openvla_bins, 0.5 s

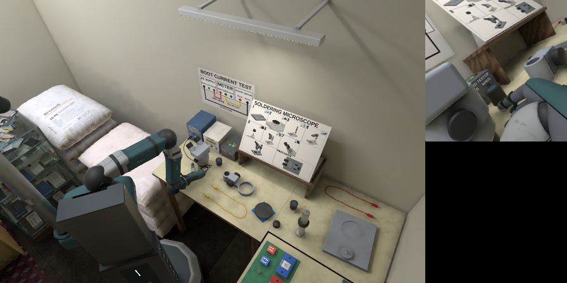R -67 143 1671, 20 -52 83, 98 7 -19, 67, tips 15 -9 124, 15 102 125, 7 44 75. Base. Camera 2156, -9 -69 -72

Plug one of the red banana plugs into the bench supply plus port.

128 121 135 127 126 124 179 128 128 128 128 128 128 128 128 128 128 128 128
